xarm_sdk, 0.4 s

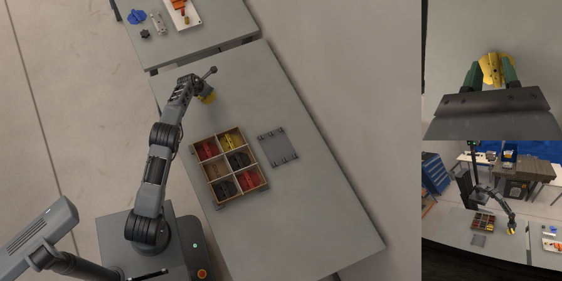R 650 -375 58, 28 -49 -83, -86 -51 1, 40. Base. Camera -243 -131 1613, 38 -12 -92, -26 -97 2
arm.set_servo_cartesian([650.4, -374.9, 58.2, 179.2, -34.1, -58.9])
arm.set_gripper_position(360)
base.move(0.0, 0.0, 0.0)

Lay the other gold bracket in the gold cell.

arm.set_servo_cartesian([647.8, -375.1, 51.3, 179.9, -33.9, -58.8])
